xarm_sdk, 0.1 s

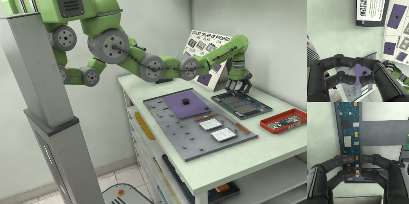R 666 -359 14, 1 -4 -100, -91 42 -3, 10, tips 18 -13 130, 18 13 131, -18 13 131, -18 -13 131. L 470 131 178, 35 -34 -87, 75 -45 48, 0, tips 0 0 147, 18 -11 108, -18 -11 108, -18 11 109. Base. Camera -306 -848 540, 58 68 -45, 72 -68 -12
right.set_servo_cartesian([666.2, -359.3, 13.6, -178.4, -2.0, -114.7])
right.set_gripper_position(66)
right.move_thumb(18.4, -13.2, 130.5)
right.move_index(18.4, 12.7, 130.7)
right.move_middle(-18.4, 12.9, 130.6)
right.move_ring(-18.4, -13.3, 130.9)
left.set_servo_cartesian([470.4, 131.3, 178.1, 151.4, 5.8, 55.7])
left.set_gripper_position(0)
left.move_thumb(-0.1, -0.3, 147.1)
left.move_index(18.4, -11.1, 108.5)
left.move_middle(-18.4, -11.0, 108.2)
left.move_ring(-18.4, 11.0, 108.6)
base.move(0.0, 0.0, 0.0)

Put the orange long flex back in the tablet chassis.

right.set_servo_cartesian([656.6, -359.0, 27.5, -178.5, -2.0, -114.7])
right.set_gripper_position(104)
right.move_thumb(18.4, -15.8, 130.4)
right.move_index(18.4, 15.7, 130.7)
right.move_middle(-18.4, 15.9, 130.6)
right.move_ring(-18.4, -16.5, 130.9)
left.set_servo_cartesian([470.5, 131.2, 178.7, 151.4, 5.8, 55.7])
left.move_thumb(-0.2, -0.3, 147.1)
left.move_index(18.4, -11.5, 108.4)
left.move_middle(-18.4, -10.8, 107.9)
left.move_ring(-18.4, 11.1, 108.8)
base.move(0.1, 0.0, 0.0)
